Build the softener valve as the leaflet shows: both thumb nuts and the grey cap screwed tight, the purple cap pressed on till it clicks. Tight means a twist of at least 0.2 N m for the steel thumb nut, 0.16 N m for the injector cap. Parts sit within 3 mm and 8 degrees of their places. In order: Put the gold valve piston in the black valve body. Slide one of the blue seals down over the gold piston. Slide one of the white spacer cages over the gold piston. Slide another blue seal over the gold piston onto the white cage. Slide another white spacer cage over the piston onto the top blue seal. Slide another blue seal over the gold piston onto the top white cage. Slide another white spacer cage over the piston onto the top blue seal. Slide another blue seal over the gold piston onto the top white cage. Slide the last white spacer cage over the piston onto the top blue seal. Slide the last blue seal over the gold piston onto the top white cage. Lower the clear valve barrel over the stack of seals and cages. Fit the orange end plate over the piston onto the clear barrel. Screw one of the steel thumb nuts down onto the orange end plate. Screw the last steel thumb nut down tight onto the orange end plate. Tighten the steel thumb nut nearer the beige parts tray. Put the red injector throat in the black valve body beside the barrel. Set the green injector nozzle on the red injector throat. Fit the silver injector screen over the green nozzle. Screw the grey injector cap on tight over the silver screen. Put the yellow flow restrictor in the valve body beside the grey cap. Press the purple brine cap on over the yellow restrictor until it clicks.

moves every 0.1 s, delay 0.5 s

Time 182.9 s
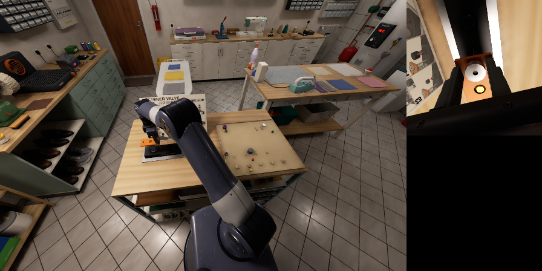C549 R429658379499600500544500410034e482566321 E492549

R501499499500444500500
R501498499500444500500
R501498499500444501500
R501499499500443501500
R502499499500443500500
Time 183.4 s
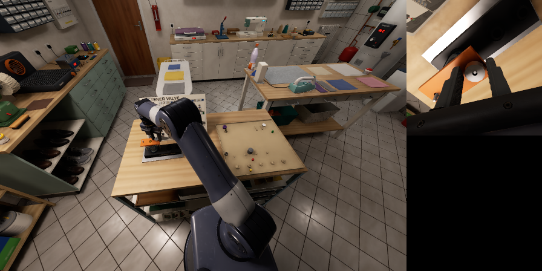C549 R429658379499600500600501496034e482566321 E492549

R501499499500444500500
R501499500500444501500
R501499500500445501500
R501499499501444500500
R501499499501444500500
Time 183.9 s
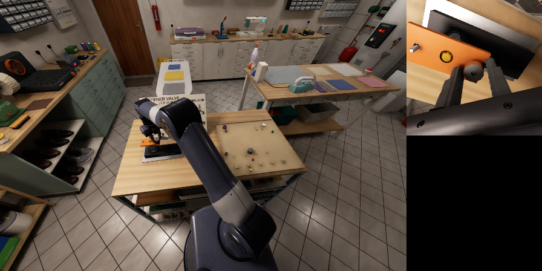C549 R429658379499600500551501586034e482566321 E492549

R501498499500444500500
R501498499500449500500
R501499499500468500500
hold
hold
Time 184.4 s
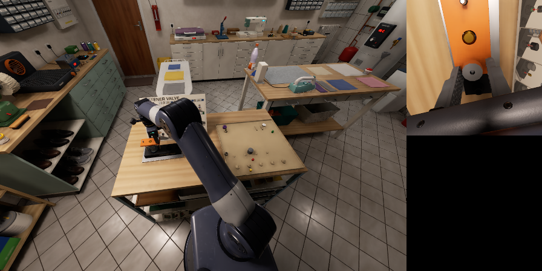C549 R429658379499600500448500585034e482566321 E492549

R501499499500500501500
hold
hold
R502499500500500500480
hold
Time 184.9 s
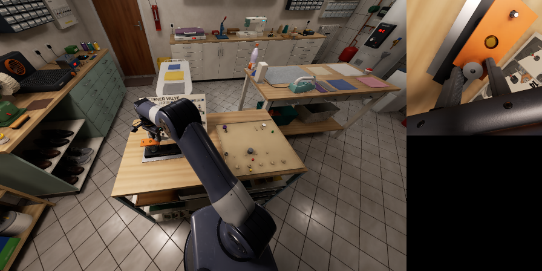C549 R429658379500600500414500551034e482566321 E492549

R501499499
hold
R500499499500504500500
R500499499500524500500
R500499499501545500500
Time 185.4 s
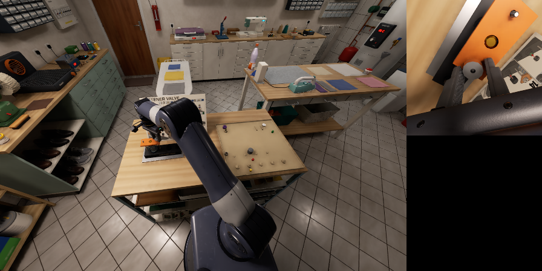C549 R429658379499600500413500550026e482566321 E492549

R500499500501555500500
R499499500500557500500
R499499500500557500500
R499499501500557500500
R499499501500557500500
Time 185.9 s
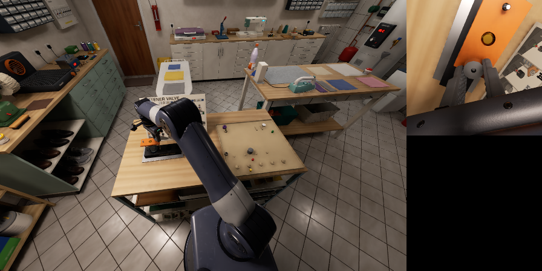C549 R429658379499600500436500577025e482566321 E492549

R499499502501558500500
R499499502501557500500
R499499503501558501500
R499499503502557500500
R500499503502556500500
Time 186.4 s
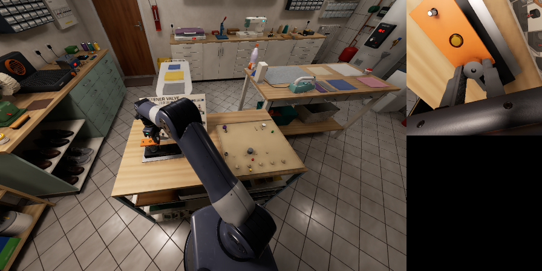C549 R429658379500600499537501593025e482566321 E492549

R500499503502557500500
R501499504501557500500
R501499504501556500500
R502499503501556499500
R502499503501557499500
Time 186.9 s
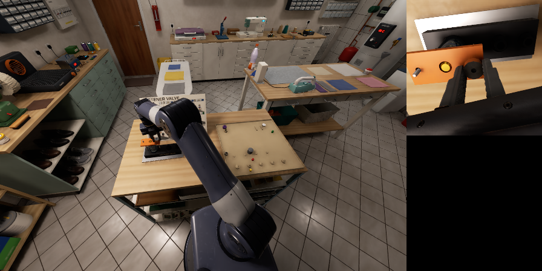C549 R429658378499600499599501511025e482566321 E492549

R502499503501557499500
R503499503501556499500
R503499502500556499500
R503499502500557499500
R503499501500553499500
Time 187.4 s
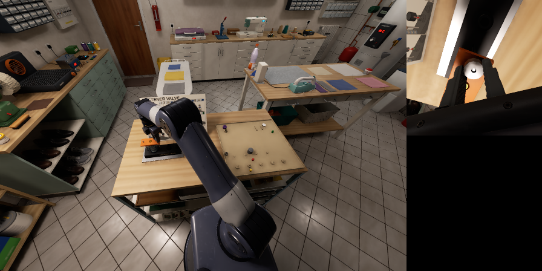C549 R429658378498600499557500418025e482566321 E492549

R503499501500534499500
R503499501500512499500
hold
hold
R501499499500500500500
